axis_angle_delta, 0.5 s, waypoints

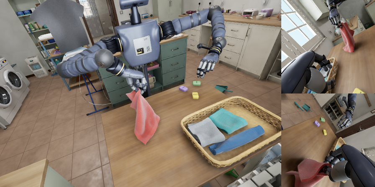R 515 -182 216, 25 3 -97, -14 99 -1, 0, tips 18 45 122, 24 58 125, 5 53 124, -10 43 56, -22 42 51. L 489 202 164, 23 -41 -88, -41 78 -47, 30, tips 15 -25 124, 24 -69 125, 7 -69 125, -10 -40 66, -21 -39 59. Base. Camera 1017 -300 584, -78 19 -59, 34 93 -15

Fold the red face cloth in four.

right position: -2.4 0.3 0.2; rotation: -0.25 -0.06 0.97 12.5; thumb: 0.0 1.7 -0.8; index: -0.2 -1.3 -0.5; middle: 0.0 -0.7 -0.4; ring: 0.0 -0.1 0.0; little: 0.0 0.0 0.0
left position: 0.0 0.0 0.0; rotation: -0.32 -0.76 -0.56 0.1; gripper: 3.0; thumb: 0.0 0.0 0.0; index: 0.0 0.0 0.0; middle: 0.0 0.1 0.0; ring: 0.0 0.0 0.0; little: 0.0 0.0 0.0
